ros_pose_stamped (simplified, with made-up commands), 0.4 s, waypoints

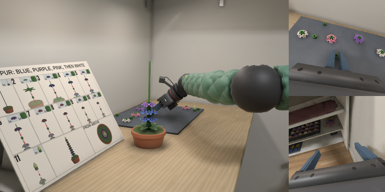R 454 -242 565, 84 0 -54, 0 -100 0, 110. L 1028 90 792, 77 4 -64, 5 -100 0, 13. Base. Camera 492 1173 1082, 46 -87 -18, -88 -47 1
right_pose: {position: {x: 0.4544, y: -0.2419, z: 0.5649}, orientation: {x: 0.878, y: 0.000, z: 0.478, w: 0.001}}
right_gripper: {position: 0.1100}
left_pose: {position: {x: 1.0285, y: 0.0901, z: 0.7918}, orientation: {x: -0.905, y: -0.025, z: -0.424, w: 0.011}}
left_gripper: {position: 0.0131}
base: {forward: 0.0000, left: 0.0000, turn_left: 0.000}

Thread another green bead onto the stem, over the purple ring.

right_pose: {position: {x: 0.4543, y: -0.2418, z: 0.5651}, orientation: {x: 0.878, y: 0.000, z: 0.479, w: 0.000}}
left_pose: {position: {x: 1.0131, y: 0.1097, z: 0.8634}, orientation: {x: -0.906, y: -0.025, z: -0.423, w: 0.010}}
left_gripper: {position: 0.0096}
base: {forward: -0.0007, left: -0.0001, turn_left: 0.000}
